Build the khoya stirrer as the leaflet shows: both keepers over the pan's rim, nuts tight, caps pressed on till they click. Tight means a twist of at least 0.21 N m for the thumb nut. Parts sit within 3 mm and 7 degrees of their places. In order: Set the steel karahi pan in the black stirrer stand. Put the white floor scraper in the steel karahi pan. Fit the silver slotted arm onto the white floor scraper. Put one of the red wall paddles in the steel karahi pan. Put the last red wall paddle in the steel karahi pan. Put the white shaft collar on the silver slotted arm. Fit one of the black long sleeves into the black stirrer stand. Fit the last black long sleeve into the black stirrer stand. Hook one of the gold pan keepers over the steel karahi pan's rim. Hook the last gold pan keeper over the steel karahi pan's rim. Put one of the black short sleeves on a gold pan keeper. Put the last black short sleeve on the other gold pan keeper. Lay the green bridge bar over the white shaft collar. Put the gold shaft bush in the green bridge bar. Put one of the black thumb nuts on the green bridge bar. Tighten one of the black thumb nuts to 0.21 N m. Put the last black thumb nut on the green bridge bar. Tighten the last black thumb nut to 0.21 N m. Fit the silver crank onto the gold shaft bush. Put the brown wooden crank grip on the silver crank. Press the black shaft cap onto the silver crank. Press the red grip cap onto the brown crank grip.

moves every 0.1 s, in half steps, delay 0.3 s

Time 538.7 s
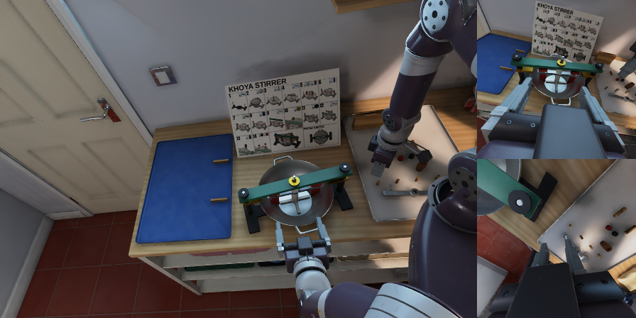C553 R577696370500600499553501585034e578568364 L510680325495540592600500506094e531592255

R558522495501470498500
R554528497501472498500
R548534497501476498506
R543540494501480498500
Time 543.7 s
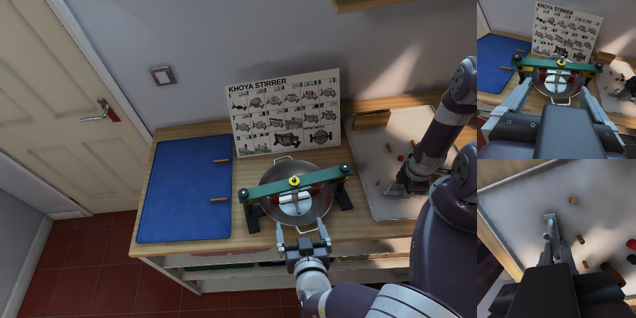C553 R604734367500600500510500600017e603607361 L510679325494540592600500506094e531592255

R501456498500502500500
R501442498500506500500
R498432499500510500500
R496430499500516500500
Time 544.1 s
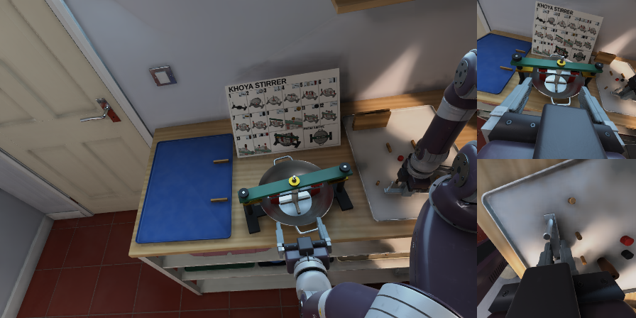C553 R604729367500600500510500600017e602603360 L510680325494540592600500506094e531592255

R491434498499520502500
R482442501499524502500
R475452503499528502500
R471462505499530502500
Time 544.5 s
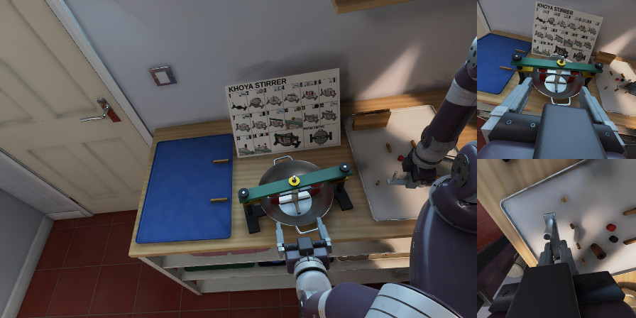C553 R603714367500600501519499598017e601590358 L510680325494540592600500506094e531592255

R468466505500532500500
R468468505500532500500
R467468507500532500500
R467468507500532500500
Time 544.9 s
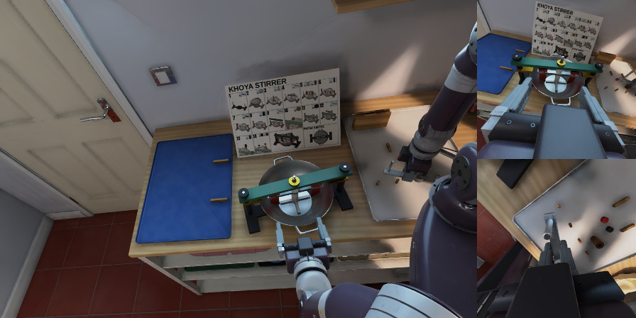C553 R598705368500600500539500592017e597580356 L510680325494540592600500506094e531592255

R468468505500532500500
R469468506500532500500
R468466508499532502500
R467468507497534500500
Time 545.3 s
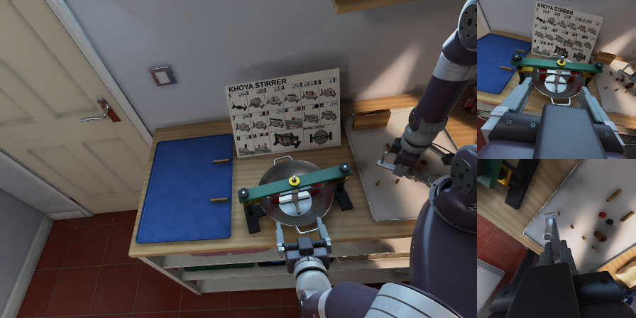C553 R591698370500600501560499580017e592573359 L510680325494540592600500506094e531592255

R467468507500534500500e477478481
R467468507500532500500
R468468505500532500500
R468472502500532500500
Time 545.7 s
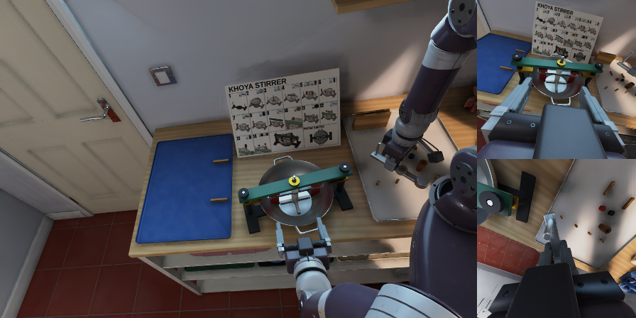C553 R584692371500600500577500563017e586566360 L510680325494540592600500506094e531592255

R468480502500532500500
R468486502499532502500
R467492499499532502500
R468494498500532500500
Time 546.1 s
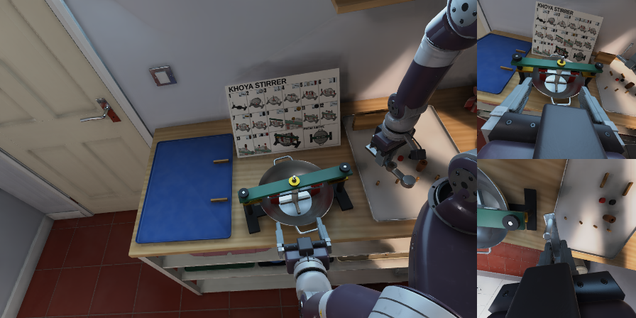C553 R577686372501600500590499543017e582562354 L510680325494540592600500506094e531592255

R468494498502532501500
R468494498500534503500
R471494498499530502500
R481496498500518500500
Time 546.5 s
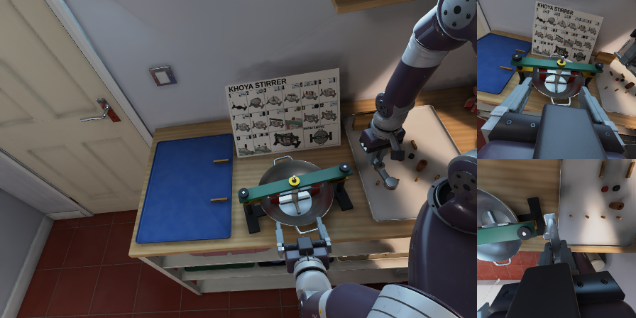C553 R570685373501600500598499520017e578561353 L510680325494540592600500506094e531592255

hold
hold
hold
hold
